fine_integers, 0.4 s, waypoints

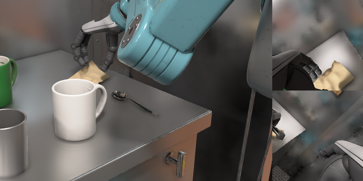R 398 -97 216, 0 0 -100, 100 0 0, 96, tips 15 -12 123, 21 106 124, 4 106 125. L 526 142 58, 15 6 -99, -92 -37 -16, 38, tips 15 -21 124, 21 -73 125, 4 -73 125. Camera -209 740 400, 65 -65 -40, -70 -71 2
39835,-9661,21581,-22214,-22213,-2,9600,1501,-1199,12308,2122,10561,12426,403,10631,12534,52611,14185,5813,-24868,16858,-1428,3779,1495,-2054,12450,2094,-7338,12523,401,-7328,12543

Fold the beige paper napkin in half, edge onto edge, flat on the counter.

39824,-9659,21585,-22214,-22215,-2,9600,1500,-1198,12309,2123,10560,12426,403,10630,12534,53274,14687,5123,-24654,16719,-1598,1997,1504,-2849,12454,2094,-6191,12524,402,-6323,12547
